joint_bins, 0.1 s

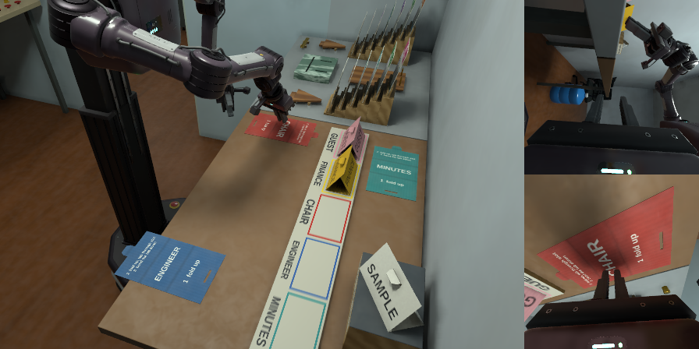R joints 71 -5 -104 74 -48 -17 91, 422 211 39, 14 39 -91, -94 34 0, 9. L joints -7 59 -87 69 76 61 -21, 206 260 0, 50 -87 0, 0 0 100, 30. Torso joints 778. Base. Camera 727 -888 783, -24 71 -66, 94 33 0

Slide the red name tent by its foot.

128 127 128 127 128 128 128 22 128 128 128 128 128 128 128 69 128 128 128 128
